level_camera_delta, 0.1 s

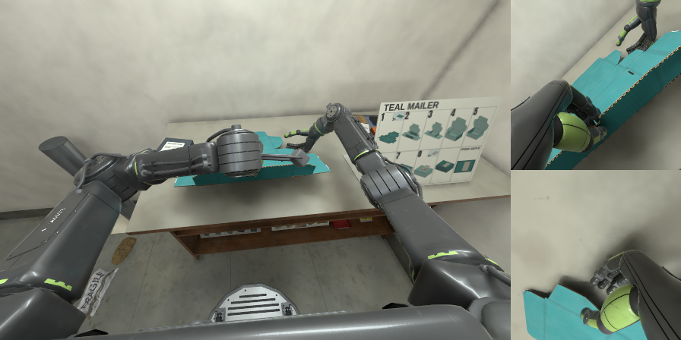R 144 483 590, -90 33 30, 31 94 -10, 35, tips 15 23 125, 21 71 125, 5 75 126, -12 72 122, -28 74 109. L -2 371 321, 0 99 10, -7 10 -99, 0, tips 15 -40 124, 21 -54 125, 4 -52 125, -12 -48 122, -28 -50 109. Base. Head -4 49. Camera 1350, 0 75 66, 100 0 0

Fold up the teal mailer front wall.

R491504497498499497502t500500500i500500500m499504500r500500500l500500500 L500497501499500500500t500483493i499510496m501504498r501505498l501500500 B500500500
